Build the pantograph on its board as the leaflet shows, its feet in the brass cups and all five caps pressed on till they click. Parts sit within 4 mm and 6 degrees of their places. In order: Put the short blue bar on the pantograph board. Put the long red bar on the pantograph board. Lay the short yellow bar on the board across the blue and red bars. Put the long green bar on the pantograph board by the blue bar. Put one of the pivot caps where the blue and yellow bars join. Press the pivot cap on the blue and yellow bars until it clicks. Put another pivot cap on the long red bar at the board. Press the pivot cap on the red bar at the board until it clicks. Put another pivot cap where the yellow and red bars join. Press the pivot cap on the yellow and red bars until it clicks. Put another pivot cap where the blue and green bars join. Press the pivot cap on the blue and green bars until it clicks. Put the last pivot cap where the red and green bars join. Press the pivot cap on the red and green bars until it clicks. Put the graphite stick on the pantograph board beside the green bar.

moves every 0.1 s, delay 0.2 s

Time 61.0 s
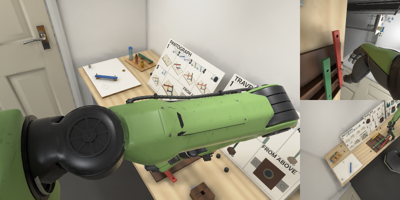C540 R504673370450559564435523428049t515515624i521579625m504579625r488579622e559573330

R505495510491502498500t500505500i500497500m500499500
R505495511491502498500t500501500i500499500m500500501r500499500
R505494511491502498500m500499500
R504494510491502498500t500499500m500499500r500499500
R504494510491503497500
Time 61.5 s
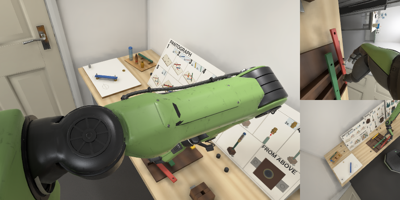C540 R508671375454571554433512427045t515518624i521577625m504578626r488578622e555568338

R503494510491503497500r500499500
R503493511492503497500i500499500m500499500
R503493511492502497500r500499500
R503493511492502497500t500505500i500497500m500499500
R502493511492503496500t500500501i500499500r500499500
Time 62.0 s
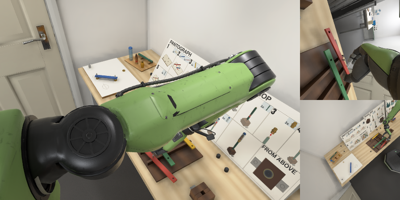C540 R510668380461581544430504429045t515517624i521576625m504577625r488577622e551563346

R501492510492503496500t500500501m500499500
R500491510493503496500t500499500
R501491510493503496500
R501491510493503496500t500501499m500499500r500499500
R500491509493503496500
